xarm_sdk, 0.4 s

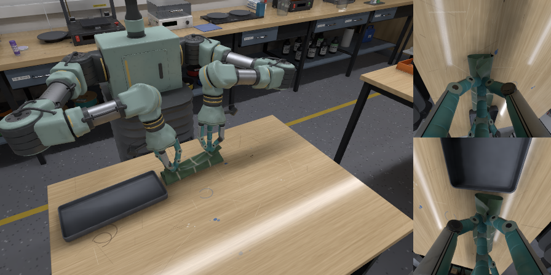R 434 -49 55, 16 19 -97, -91 42 -7, 0, tips 0 -7 147, 6 7 148, -5 3 148. L 413 95 62, 19 -16 -97, 82 56 7, 0, tips 0 7 148, 7 -5 148, -5 -4 147. Base. Camera 1013 -231 628, -70 37 -61, 47 88 0
right.set_servo_cartesian([433.5, -48.5, 55.5, -175.9, 13.8, -113.6])
right.set_gripper_position(0)
right.move_thumb(0.0, -7.1, 147.2)
right.move_index(6.1, 6.8, 147.6)
right.move_middle(-5.1, 2.8, 147.8)
left.set_servo_cartesian([413.4, 95.4, 61.9, 176.1, 13.7, 123.4])
left.set_gripper_position(0)
left.move_thumb(0.0, 6.9, 148.0)
left.move_index(7.4, -5.1, 147.5)
left.move_middle(-5.2, -4.0, 147.4)
base.move(0.0, 0.0, 0.0)

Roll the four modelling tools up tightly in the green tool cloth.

right.set_servo_cartesian([425.8, -50.4, 50.3, -174.8, 14.8, -113.4])
right.move_thumb(0.0, 3.3, 141.9)
right.move_index(-5.0, -2.5, 140.3)
right.move_middle(7.6, -4.4, 139.8)
left.set_servo_cartesian([404.1, 94.4, 51.8, 174.4, 14.7, 123.0])
left.move_thumb(0.0, 1.1, 144.8)
left.move_index(0.9, -0.5, 143.7)
left.move_middle(0.5, 0.5, 144.4)
base.move(0.0, 0.1, 0.0)
